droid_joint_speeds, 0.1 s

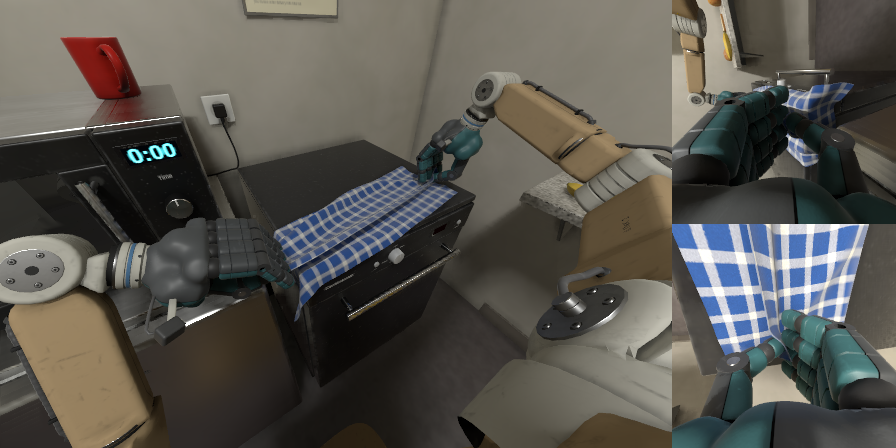R joints 25 85 73 84 -86 -17, 541 -678 41, 34 0 -94, 93 13 34, 0, tips 0 -12 180, 43 7 184, 14 7 184, -14 7 184, -43 7 184. L joints 35 -8 120 67 -112 -37, 418 -96 69, -10 -89 -44, 8 43 -90, 0, tips 0 16 180, 43 -4 183, 14 -4 183, -14 -4 183, -43 -4 183. Torso joints 332. Head -31 39. Camera 126 -50 389, 66 -40 -64, -52 -85 0

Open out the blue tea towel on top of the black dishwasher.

[-0.13, 0.11, -0.02, 0.19, 0.00, -0.21, 1.00, 0.000, 0.000, 0.000, 0.000, 0.000, 0.000, 0.000, 0.000, 0.000, 0.000, 0.000, 0.000, 0.000, 0.000, 0.000, -0.01, 0.00, 0.01, 0.01, 0.00, 0.01, 1.00, 0.000, 0.000, 0.000, 0.000, 0.000, 0.000, 0.000, 0.000, 0.000, 0.000, 0.000, 0.000, 0.000, 0.000, 0.000, 0.000, 0.00, 0.00]
